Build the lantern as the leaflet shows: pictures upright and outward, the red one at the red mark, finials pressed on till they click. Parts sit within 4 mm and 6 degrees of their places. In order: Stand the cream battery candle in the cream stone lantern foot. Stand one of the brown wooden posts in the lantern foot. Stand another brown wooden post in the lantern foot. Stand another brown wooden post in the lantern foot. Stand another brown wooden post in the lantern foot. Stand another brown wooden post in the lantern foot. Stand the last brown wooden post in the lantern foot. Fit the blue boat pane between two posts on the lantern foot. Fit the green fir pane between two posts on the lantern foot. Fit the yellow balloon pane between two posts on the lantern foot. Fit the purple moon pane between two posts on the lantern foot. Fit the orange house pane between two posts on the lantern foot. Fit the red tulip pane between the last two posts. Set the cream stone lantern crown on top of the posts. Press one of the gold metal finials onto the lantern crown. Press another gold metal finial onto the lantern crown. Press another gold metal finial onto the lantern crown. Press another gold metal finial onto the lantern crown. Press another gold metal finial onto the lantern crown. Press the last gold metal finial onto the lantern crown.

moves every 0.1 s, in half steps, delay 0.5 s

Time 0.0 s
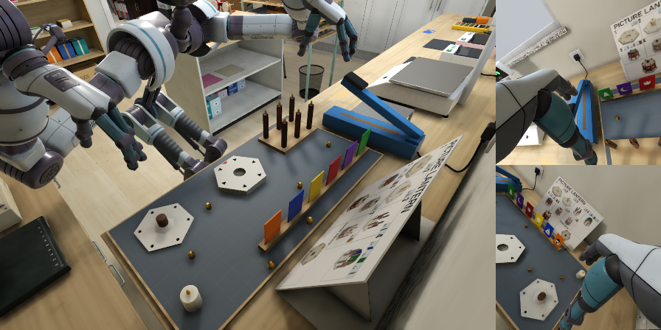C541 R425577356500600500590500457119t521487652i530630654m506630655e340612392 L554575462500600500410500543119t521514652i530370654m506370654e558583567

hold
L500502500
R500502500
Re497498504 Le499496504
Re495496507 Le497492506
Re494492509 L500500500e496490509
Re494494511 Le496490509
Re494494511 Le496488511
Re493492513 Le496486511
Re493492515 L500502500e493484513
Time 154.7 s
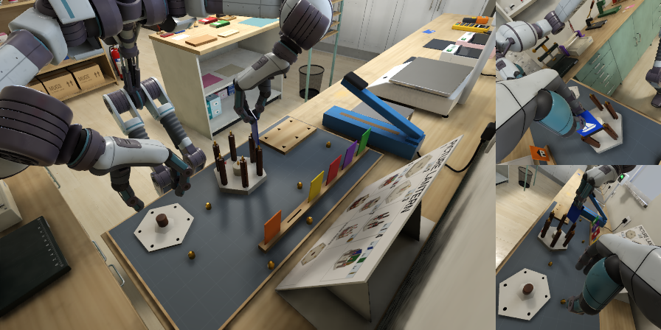C541 R445599344500600500583500556062t521517653i530599655m505599655e327571369 L496595411493600500595507531000t522453653i529436655m506435655e541554525

L502498500498502502500
L502498500497502506500
L502498502497502506500
L504500503497502506500
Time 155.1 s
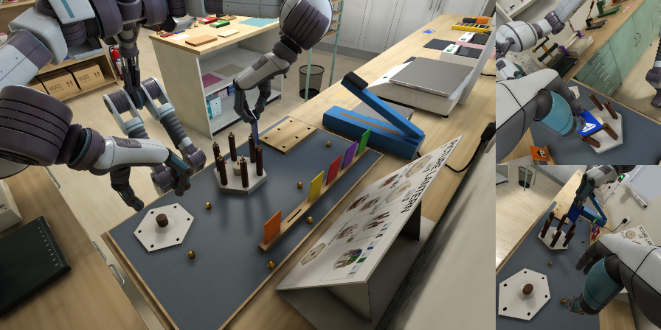C541 R445599344500600500583500556062t521517653i530599655m505599655e327571369 L496595411493600500595507531000t522453653i529436655m506435655e541554525

L502500502
hold
hold
hold
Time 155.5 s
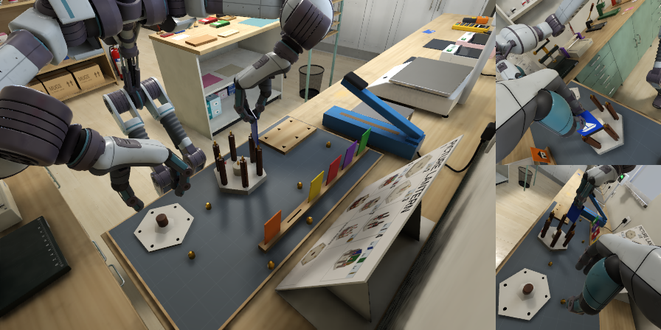C541 R445599344500600500583500556062t521517653i530599655m505599655e327571369 L496595411491600498595509530000t522453653i529436655m506435655e541555525

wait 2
L500502500
L500504500
L500506500
L500506500
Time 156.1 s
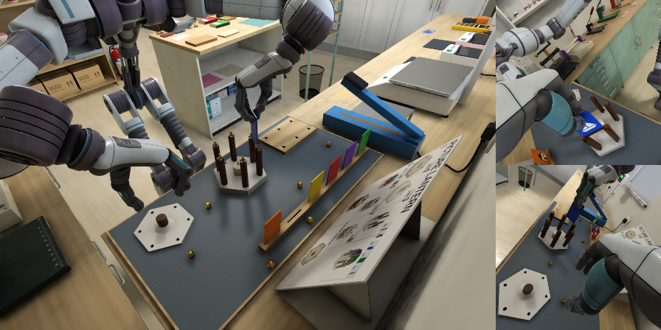C541 R445599344500600500583500556062t521517653i530599655m505599655e327571369 L496595412489599497595511529000t522453653i529436655m506435655e541556526

L500506500
L500506500
L500508500
L500508500
L500510500t503479492i500515493
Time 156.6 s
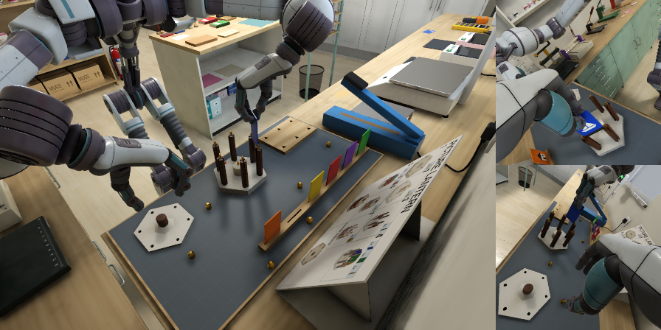C541 R445599344500600500583500556062t521517653i530599655m505599655e327571369 L496596412489599497595511529000t522453653i529436655m506435655e541557526

L500512500
L500514500
L500512500
L500512500
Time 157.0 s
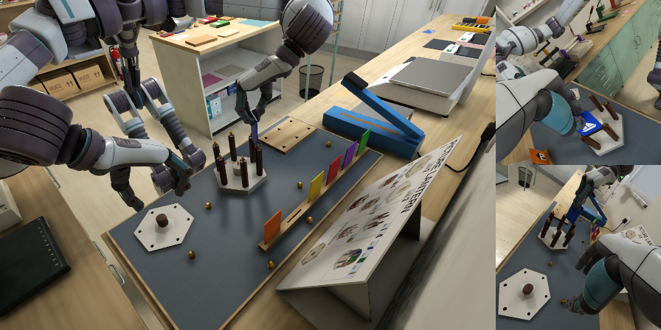C541 R445599344500600500583500556062t521517653i530599655m505599655e327571369 L496597412489599497595511529000t522453653i529436655m506435655e541557526

L500512500
L500512500
L500512500
L500512502e502498502
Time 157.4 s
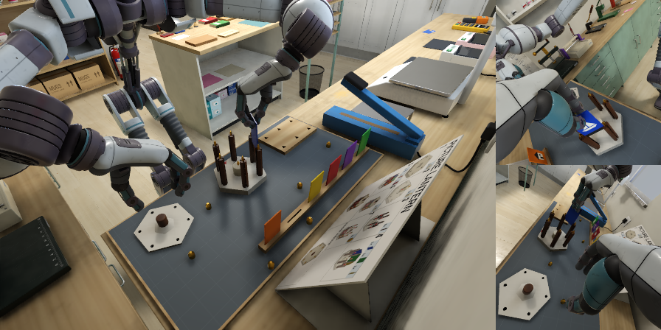C541 R445599344500600500583500556062t521517653i530599655m505599655e327571369 L496600412489599497595511529000t522453653i530436655m506435655e541559526

L500512502
L500510500
L500512500
L500514500
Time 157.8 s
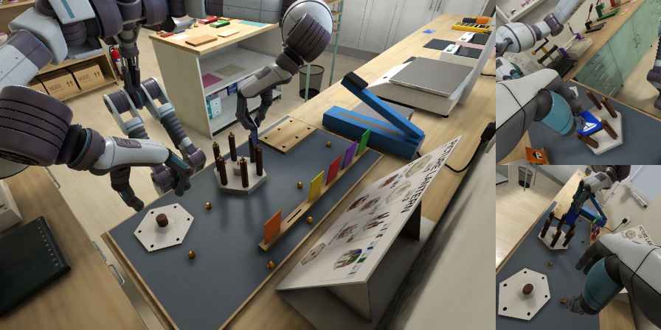C541 R445599344500600500583500556062t521517653i530599655m505599655e327571369 L496602412489599497595511529000t522453653i530436655m506435655e541560527

L500514500
L500512500
L500512500
L500512500
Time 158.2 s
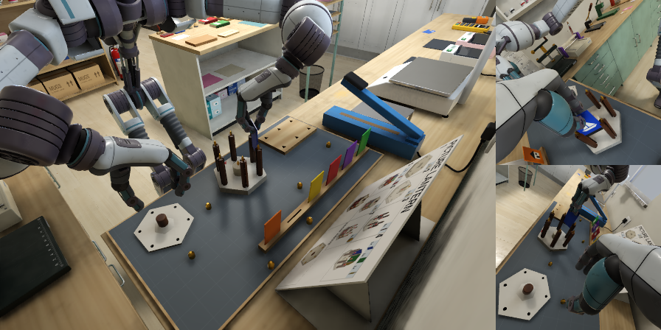C541 R445599344500600500583500556062t521517653i530599655m505599655e328571369 L496604412489599497595511529000t522453653i530436655m506435655e541560527

L500512498
L500512498
L500514500
L500514502
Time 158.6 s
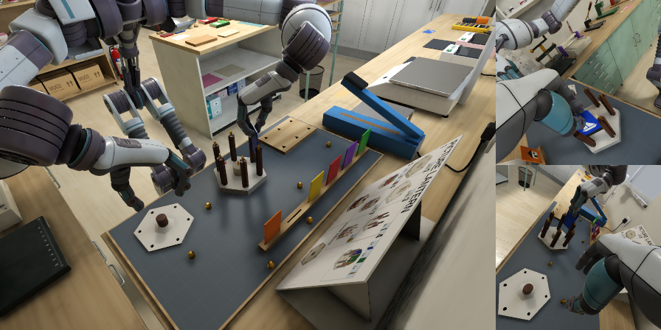C541 R445599344500600500583500556062t521517653i530599655m505599655e328571369 L496607412489599497595511529000t522453653i530436655m506435655e541562527

L500512502
L500512500
L500512498
L500512498
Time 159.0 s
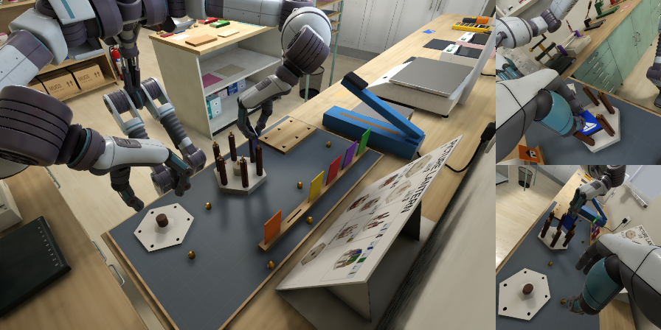C541 R445599344500600500583500556062t521517653i530599655m505599655e328571369 L496610411489599497595511529000t522453653i530436655m506435655e540564527

L500512500
L500514502e500500502
L500514502
L500512500
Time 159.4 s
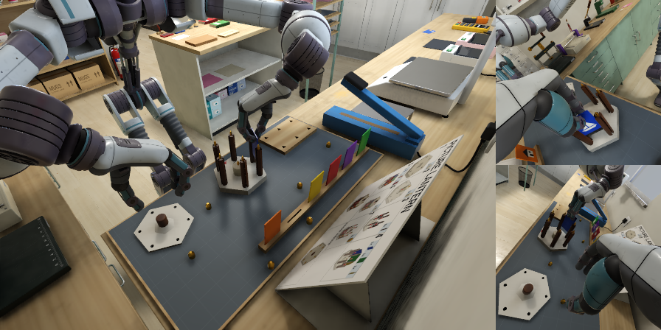C541 R445599344500600500583500556062t521517653i530599655m505599655e328571369 L496612412489599497595511529000t522453653i530436655m506435655e540565527

L500512500
L500512500
L500512500
L500512500
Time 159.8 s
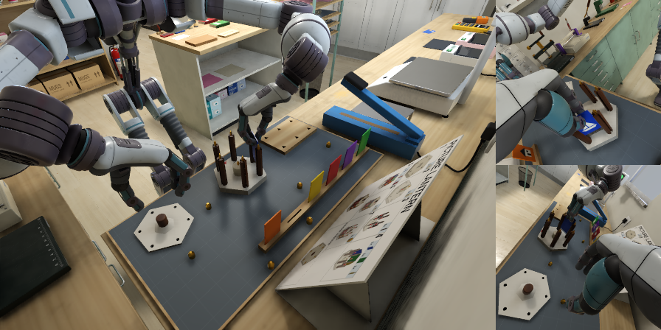C541 R445599344500600500583500556062t521517653i530599655m505599655e327570369 L496615412489599497595511529000t522453653i530436655m506435655e540565527

L498512500
L498512500
L500512500
L500512500
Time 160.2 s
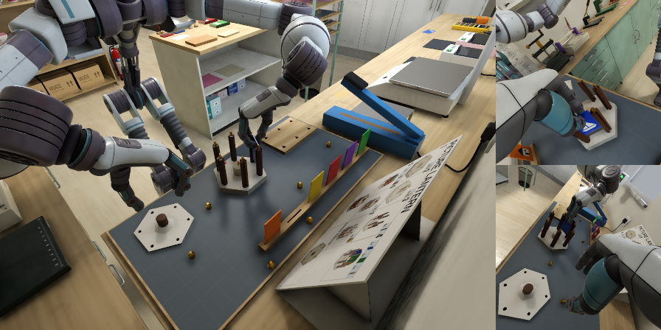C541 R445599344500600500583500556062t521517653i530599655m505599655e327571369 L496617412489599497595511529000t522453653i530436655m506435655e540566527

L500514500
L500510500
L500500500
Lt504480493i499515494m500507496
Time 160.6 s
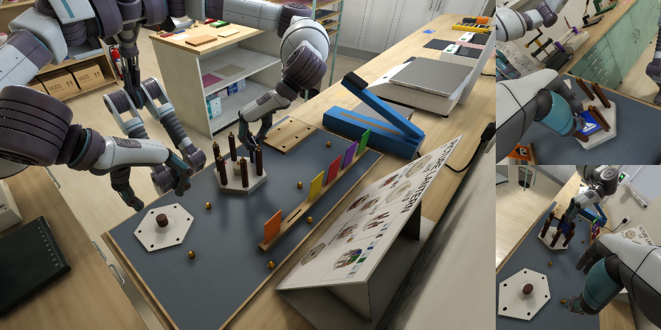C541 R445599344500600500583500556062t521517653i530599655m505599655e327571369 L496620411489599497595511529000t522453653i530436655m506435655e539568527

hold
hold
hold
hold
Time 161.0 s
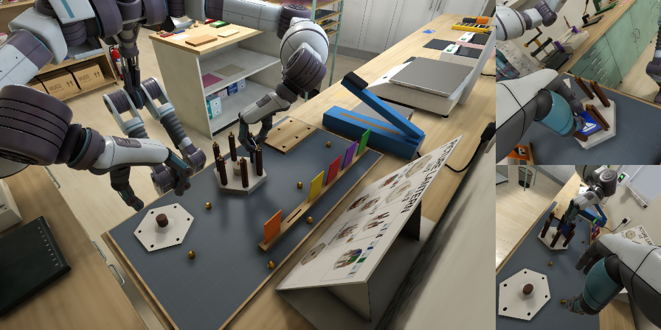C541 R445599344500600500583500556062t521517653i530599655m505599655e327571369 L496621412489599497595511529000t522453653i530436655m506435655e539569527

Lt502485495i498511496m501504498
Lt501496499i499503499m500501500
Lt500501500i500499500m499500500
Lm500499500
Li501499500
Lt500501500m500499500
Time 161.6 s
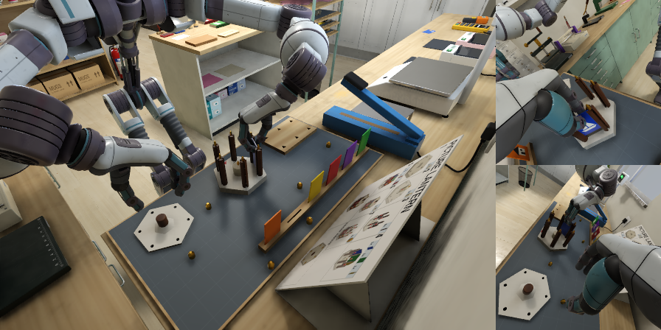C541 R445599344500600500583500556062t521517653i530599655m505599655e327571369 L496621411489599497595511529000t522454653i531435655m506434655e539569527

Lt500503500i500497500m500497500
Lt500508500i500486501m500490500
Lt500510500i499487499m500488500
Lt499509500i498489499m500489500
Lt499504500
Li499498500
Lt500499500
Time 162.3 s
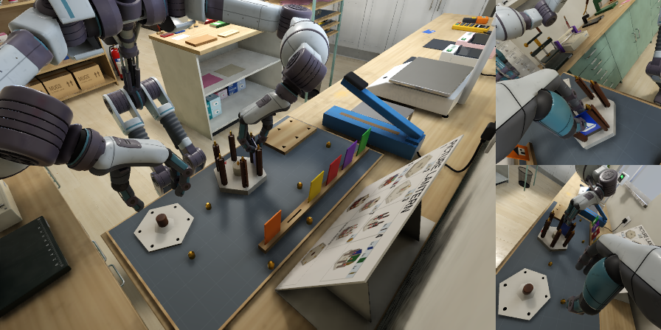C541 R445599344500600500583500556062t521517653i530599655m505599655e327571369 L496621411489599497595511529005t522457653i532432655m506431655e539569527

hold
hold
L500488500
L500472502
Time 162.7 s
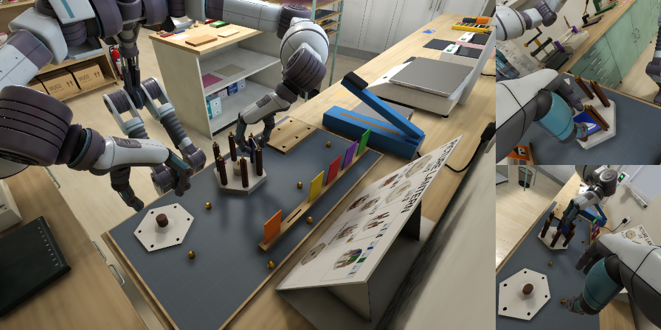C541 R445599344500600500583500556062t521517653i530599655m505599655e327571369 L496621411489599497595511529027t521466653i530419655m506419655e539569527

L500450502
L502436502500498500500
L510436502500494500500e507466505
L522450502502486500500e509468514
L538472503502476498500e511476529
L547490507502468498500e511486539
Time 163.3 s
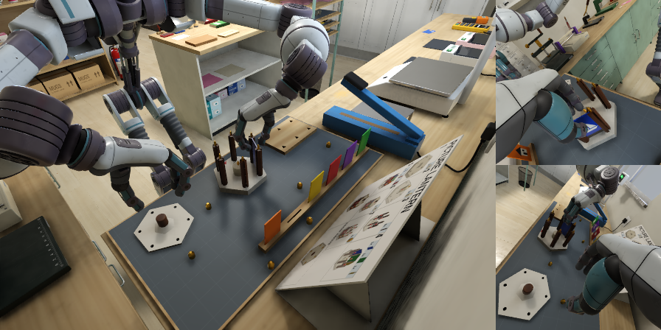C541 R446599344500600500583500556062t521517653i530599655m505599655e327571369 L496617412489599497595511529027t521466653i530419655m506419655e539568527

L553496508503464496500
L555496511503464496500
L553498510503464496500
L553498508503464496500
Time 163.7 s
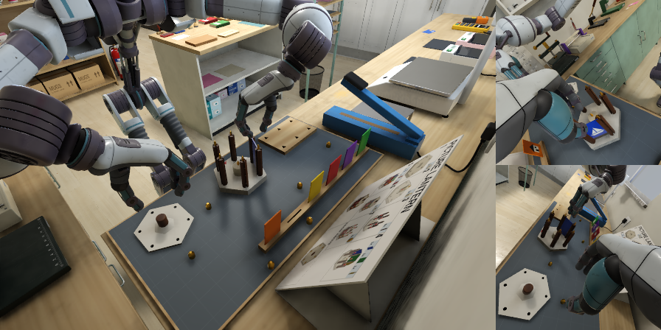C541 R445599344500600500583500556062t521517653i530599655m505599655e327571369 L500606412490599497592510538027t521466653i530419655m506419655e541561530

L554500506503462496500e508482540
L554500504501462496500e507480538
L554500506501464496500e505482538
L554496506501464496500e504484533
